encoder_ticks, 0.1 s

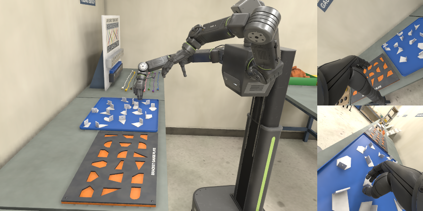R joints 77 54 -94 60 128 -61 -79, 573 -343 60, 0 0 -100, 33 94 0, 20, tips 13 23 105, 20 56 105, 5 56 106, -8 34 56, -18 33 50. L joints 142 40 -120 125 88 -67 82, 460 117 324, 0 0 -100, -100 0 0, 81, tips 13 10 103, 18 -89 104, 3 -90 105, -11 -90 102, -24 -88 86. Torso joints 757. Base. Camera 695 1153 571, -15 -92 -35, -99 15 4
2923,2663,983,2735,3509,1349,1149,20,13,23,105,20,56,105,5,56,106,-8,34,56,-18,33,50,3660,2509,680,3468,3044,1287,2981,81,13,10,103,18,-89,104,3,-90,105,-11,-90,102,-24,-88,86,757,0,0,2048

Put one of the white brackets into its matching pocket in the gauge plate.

2937,2631,991,2685,3510,1311,1136,20,13,23,105,20,56,105,5,56,106,-9,34,55,-18,33,50,3660,2509,680,3467,3044,1287,2981,81,13,10,103,18,-89,104,3,-90,105,-11,-90,102,-24,-88,86,757,0,0,2048
